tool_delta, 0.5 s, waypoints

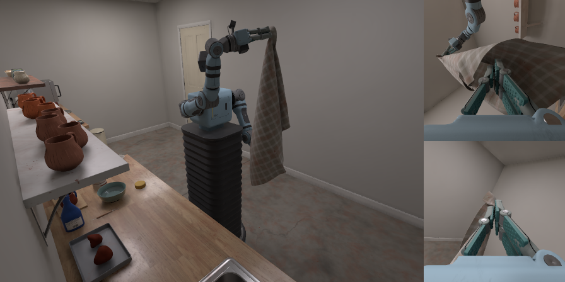R 224 -41 1022, 93 -20 30, 19 -44 -88, 1. L 254 519 1117, -51 -62 -60, -32 78 -53, 2. Camera 1678, -2 39 92, 100 4 0

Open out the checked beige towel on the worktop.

R492522458496482457503 L481468490496506476499
